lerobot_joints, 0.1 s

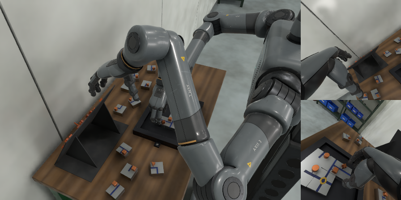R joints 67 34 -79 109 71 -47 0, 442 133 67, 0 -1 -100, 4 100 -1, 51, tips 17 12 124, 26 79 125, 6 79 125, -14 42 57. L joints 21 75 16 126 75 -99 37, 493 353 375, 0 0 -100, -100 0 0, 96, tips 17 13 122, 29 -106 123, 6 -107 125, -18 -107 121. Torso joints 689. Base. Camera 194 770 836, 30 -65 -70, -91 -41 -1
{"right_j1.pos": 67.3, "right_j2.pos": 34.2, "right_j3.pos": -78.8, "right_j4.pos": 109.0, "right_j5.pos": 71.2, "right_j6.pos": -47.0, "right_j7.pos": 0.5, "right_grip.pos": 53, "right_thumb_x.pos": 17.2, "right_thumb_y.pos": 11.9, "right_thumb_z.pos": 123.7, "right_index_x.pos": 26.5, "right_index_y.pos": 79.3, "right_index_z.pos": 125.3, "right_middle_x.pos": 5.6, "right_middle_y.pos": 79.3, "right_middle_z.pos": 124.7, "right_ring_x.pos": -13.5, "right_ring_y.pos": 42.5, "right_ring_z.pos": 56.7, "left_j1.pos": 21.3, "left_j2.pos": 75.0, "left_j3.pos": 16.3, "left_j4.pos": 126.4, "left_j5.pos": 75.5, "left_j6.pos": -99.4, "left_j7.pos": 36.5, "left_grip.pos": 100, "left_thumb_x.pos": 16.8, "left_thumb_y.pos": 12.6, "left_thumb_z.pos": 122.0, "left_index_x.pos": 29.1, "left_index_y.pos": -106.0, "left_index_z.pos": 123.5, "left_middle_x.pos": 5.6, "left_middle_y.pos": -106.9, "left_middle_z.pos": 124.6, "left_ring_x.pos": -18.0, "left_ring_y.pos": -107.0, "left_ring_z.pos": 121.0, "t1.pos": 688.6, "forward.pos": 0.0, "left.pos": 0.0, "turn_left.pos": 0.0}

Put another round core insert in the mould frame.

{"right_j1.pos": 67.3, "right_j2.pos": 34.2, "right_j3.pos": -77.3, "right_j4.pos": 108.4, "right_j5.pos": 63.2, "right_j6.pos": -49.0, "right_j7.pos": 14.9, "right_grip.pos": 60, "right_thumb_x.pos": 17.1, "right_thumb_y.pos": 9.9, "right_thumb_z.pos": 123.7, "right_index_x.pos": 27.3, "right_index_y.pos": 83.4, "right_index_z.pos": 125.3, "right_middle_x.pos": 5.6, "right_middle_y.pos": 83.3, "right_middle_z.pos": 124.7, "right_ring_x.pos": -13.5, "right_ring_y.pos": 40.5, "right_ring_z.pos": 64.8, "left_j1.pos": 21.4, "left_j2.pos": 75.0, "left_j3.pos": 16.2, "left_j4.pos": 126.3, "left_j5.pos": 75.5, "left_j6.pos": -99.3, "left_j7.pos": 36.5, "left_grip.pos": 100, "left_thumb_x.pos": 16.8, "left_thumb_y.pos": 12.6, "left_thumb_z.pos": 122.0, "left_index_x.pos": 29.1, "left_index_y.pos": -106.0, "left_index_z.pos": 123.5, "left_middle_x.pos": 5.6, "left_middle_y.pos": -106.9, "left_middle_z.pos": 124.6, "left_ring_x.pos": -18.0, "left_ring_y.pos": -107.0, "left_ring_z.pos": 121.0, "t1.pos": 688.5, "forward.pos": 0.0, "left.pos": 0.0, "turn_left.pos": 0.0}
